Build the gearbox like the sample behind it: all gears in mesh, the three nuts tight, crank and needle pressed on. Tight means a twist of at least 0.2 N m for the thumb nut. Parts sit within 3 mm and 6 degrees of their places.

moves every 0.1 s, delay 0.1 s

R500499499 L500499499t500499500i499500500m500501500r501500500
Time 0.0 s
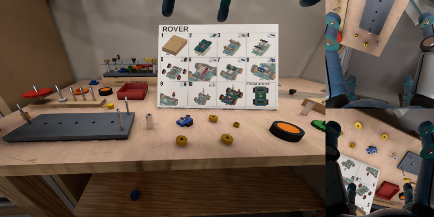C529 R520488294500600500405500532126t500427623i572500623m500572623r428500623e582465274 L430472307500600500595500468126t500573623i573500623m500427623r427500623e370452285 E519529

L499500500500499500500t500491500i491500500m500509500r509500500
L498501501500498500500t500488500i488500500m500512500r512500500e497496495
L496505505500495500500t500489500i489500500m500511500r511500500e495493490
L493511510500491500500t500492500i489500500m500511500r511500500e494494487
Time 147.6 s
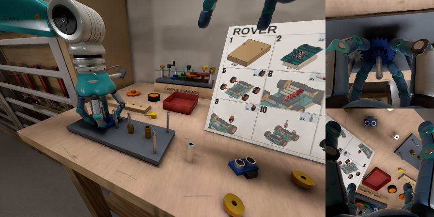C527 R527490289500600500415500552126t500427623i572500623m500572623r428500623e584465255 L457542317500600500595500530043t500529623i529500622m500473623r473500622e386478317 E532527

Lt500498501m500499501r500500501
hold
L500498500t500498500
L500495500
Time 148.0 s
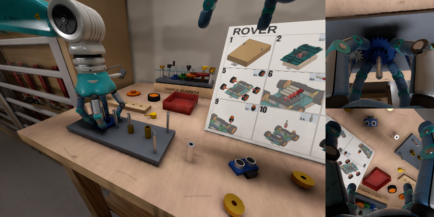C527 R527490289500600500415500552126t500427623i572500623m500572623r428500623e584465255 L457542317499600500595501530043t500529623i528500623m500473623r473500623e386478317 E532527

L500490500
L500484499
L500479499
L500475500
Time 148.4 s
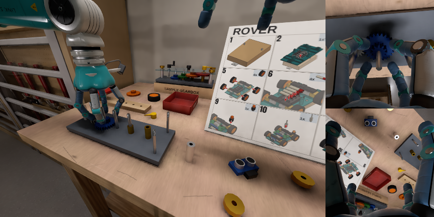C527 R527490289500600500415500552126t500427623i572500623m500572623r428500623e584465255 L457537317500600500595500530042t500528623i528500623m500472623r473500623e386476317 E532527

L499475500
L499477499
L499482499
L500487499e498490499
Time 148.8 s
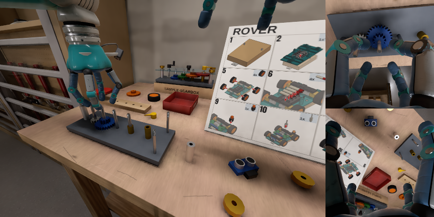C527 R527490289500600500415500552126t500427623i572500623m500572623r428500623e584465255 L457528317500600500595500530042t500528623i528500623m500472623r473500623e385471317 E532527

L500491499
hold
hold
L500499500
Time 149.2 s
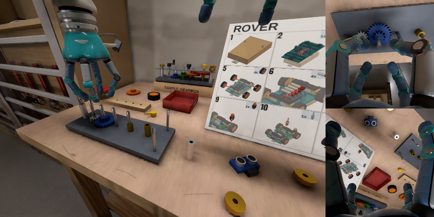C527 R530489291500600500415500553126t500427623i572500623m500572623r428500623e586465257 L460524319500600500596501529042t500528623i528500623m500472623r473500623e388467319 E532527

L500499500
hold
Lt500502500i502500500m500498500r498500500
L500498502
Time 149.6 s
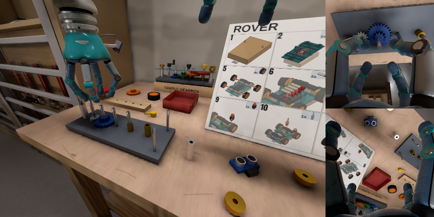C527 R530489291500600500415500553126t500427623i572500623m500572623r428500623e586465257 L460525319500600500596501529042t500528623i528500623m500472623r473500623e388467319 E532527

L500497506r498500500
L501496512500498500500
L502494520501497499500
L502493528501497499500
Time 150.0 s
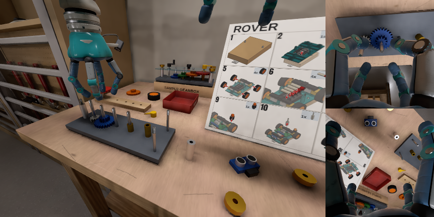C527 R530489291500600500415500553126t500427623i572500623m500572623r428500623e586465257 L460524323500600500595500531046t500530623i530500623m500470623r471500623e388468319 E532527

L502493533500497500500
L502494535500497500500
L502495536500497500500
L501497536
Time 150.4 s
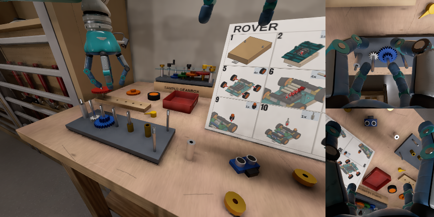C527 R530489291500600500415500553126t500427623i572500623m500572623r428500623e586465257 L461522338500600500593500536046t500530623i530500623m500470623r471500623e390469321 E532527

L501500536
L501502536
L500503536
L500502537
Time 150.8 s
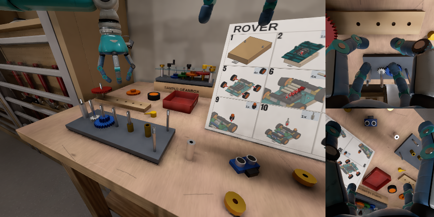C527 R530489291500600500415500553126t500427623i572500623m500572623r428500623e586465257 L462523354500600499593500537046t500530623i530500623m500470623r471500623e395472325 E532527

L501501537
L501499537
L501498536
L500499535
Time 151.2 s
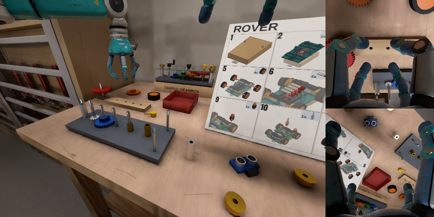C527 R530489291500600500415500553126t500427623i572500623m500572623r428500623e586465257 L462524371500600499593500537046t500530623i530500623m500470623r471500623e402475329 E532527

L499501534501499500500
L498504531
L498507526
L499509520
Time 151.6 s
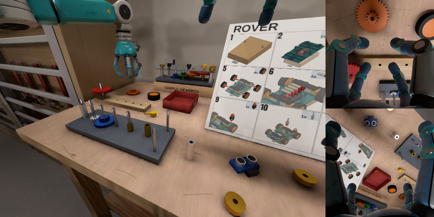C527 R530489291500600500415500553126t500427623i572500623m500572623r428500623e586465257 L462526385500600499593500537046t500530623i530500623m500470623r471500623e411477332 E532527

L500511515
L500511510
L501511507
L501508505
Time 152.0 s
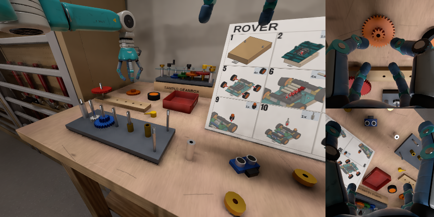C527 R530489291500600500415500553126t500427623i572500623m500572623r428500623e586465257 L462531391500600500593500537046t500530623i530500623m500470623r471500623e417479334 E532527

L500505503
hold
hold
L500498499
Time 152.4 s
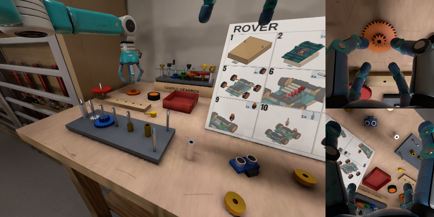C527 R530489291500600500415500553126t500427623i572500623m500572623r428500623e586465257 L462533393500600500593500537046t500530623i530500623m500470623r471500623e419481334 E532527

hold
hold
L500500499500501500500
L500502500
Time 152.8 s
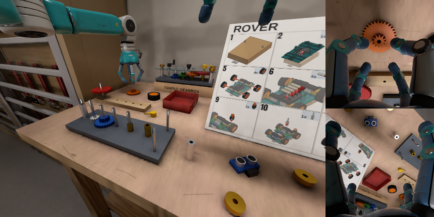C527 R530489291500600500415500553126t500427623i572500623m500572623r428500623e586465257 L462533393500600500593500537046t500530623i530500623m500470623r471500623e419481334 E532527

L500505500500502500500
L500508500500503500500
L500511499500504500500
L500512500500504500500
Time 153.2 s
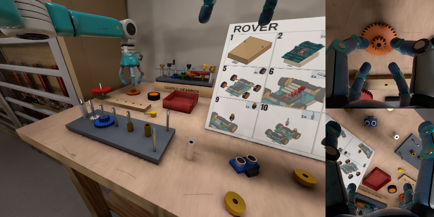C527 R530489291500600500415500553126t500427623i572500623m500572623r428500623e586465257 L463537393500600500594500534046t500530623i530500623m500470623r471500623e420482334 E532527

L500512500500503500500
L499511500501502500500
L499509500
L499507500
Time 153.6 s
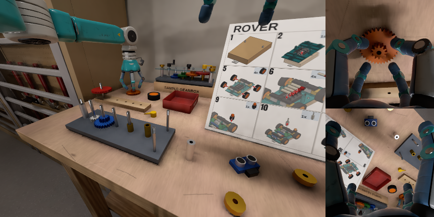C527 R530489291500600500415500553126t500427623i572500623m500572623r428500623e586465257 L463542393500600500595500530046t500530623i530500623m500470623r471500623e421485334 E532527

L500505500
L500504500
L500502499
L500501499
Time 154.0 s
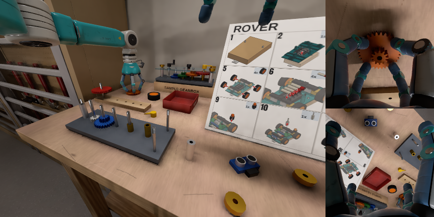C527 R530489291500600500415500553126t500427623i572500623m500572623r428500623e586465257 L463545394500600500595500530046t500530623i530500623m500470623r471500623e421486334 E532527

hold
hold
hold
Lt500495500i496500500m500506500r505500500
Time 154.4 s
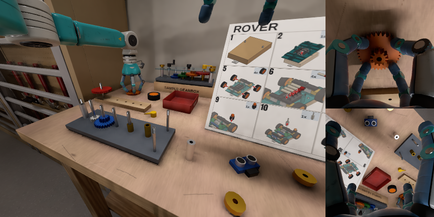C527 R530489291500600500415500553126t500427623i572500623m500572623r428500623e586465257 L463546394500600500595500530046t500530623i530500623m500470623r471500623e422486334 E532527

hold
Lt500495500i496500500m500506500r505500500
Lt500495500i495500500m500506500r505500500
Lt500495500m500506500r505500500
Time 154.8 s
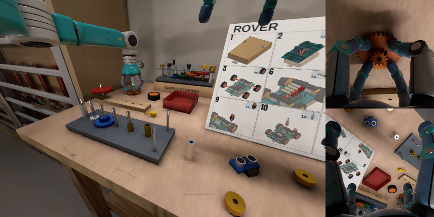C527 R530489291500600500415500553126t500427623i572500623m500572623r428500623e586465257 L463546394500600500595500530035t500524623i526500623m500476623r475500623e422486334 E532527

Lt500495500i495500500m500506500r505500500
Lt500495500i495500500m500506500r505500500
Lt500495500i495500500m500506499r505500500
Lt500501500i495500500m500501499r505500500
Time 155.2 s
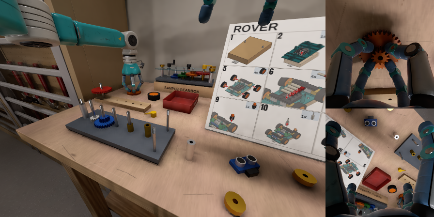C527 R530489291500600500415500553126t500427623i572500623m500572623r428500623e586465257 L463545394500600501595500530024t500519623i520500623m500482624r480500623e421486334 E532527

Lt500501500i495500500r500500499
Lt500498499i499500500m500502499r502500499
Lt500492497i491500496m500511496r511500496
Lt500487494i484500491m500519491r518500491
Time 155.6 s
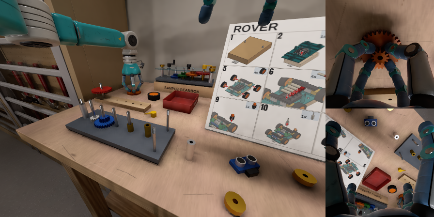C527 R530489291500600500415500553126t500427623i572500623m500572623r428500623e586465257 L463546394500600501595500530023t500519623i518500624m500482623r481500623e421486334 E532527

Lt500487494i483500491m500519491r519500491
hold
Lr517500491
L500497499
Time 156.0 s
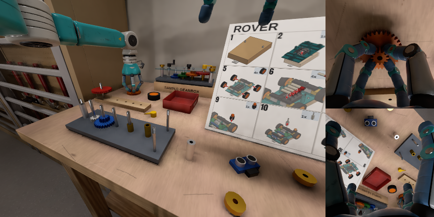C527 R530489291500600500415500553126t500427623i572500623m500572623r428500623e586465257 L463546394500600500595500530020t500517623i517500623m500484623r483500623e421486334 E532527

L500496499m500518490
L499495500
L499493500
L499491499
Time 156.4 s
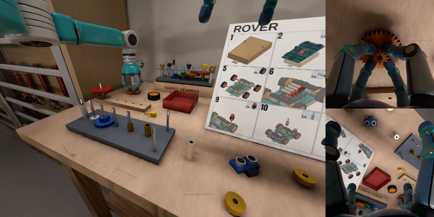C527 R530489291500600500415500553126t500427623i572500623m500572623r428500623e586465257 L463545394500600500595500530020t500517623i517500623m500484623r483500623e421486334 E532527

L500488497
L501483496
L500478495
L499474494
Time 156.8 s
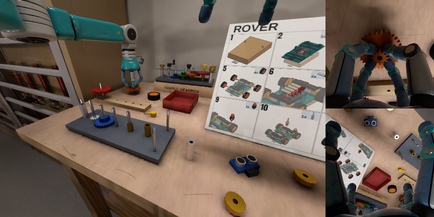C527 R530489291500600500415500553126t500427623i572500623m500572623r428500623e586465257 L463539393500600501595500530020t500517623i517500623m500484623r483500623e420484334 E532527

L498473492
L498473490499501500500
L499475487
L499477482500502500500
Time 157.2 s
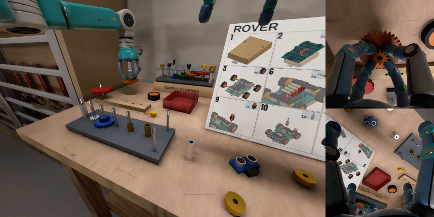C527 R530489291500600500415500553126t500427623i572500623m500572623r428500623e586465257 L462528389500600500596500529020t500517623i517500623m500484623r483500623e416479334 E532527

L499481476500503500500
L500485472500504500500
L501487470500505500500
L500488468499505500500m501518490
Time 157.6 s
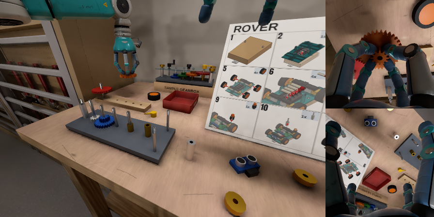C527 R530489291500600500415500553126t500427623i572500623m500572623r428500623e586465257 L463521379500600501597500524020t500517623i517500623m500484623r483500623e409475332 E532527

L499488467499505500500m501518490
L500488469500505500500t500488494i483499491m501519489r518499490
L500489470500505500500i484499492m501518490r517499491
L500490470499504500500m502518490r517499491
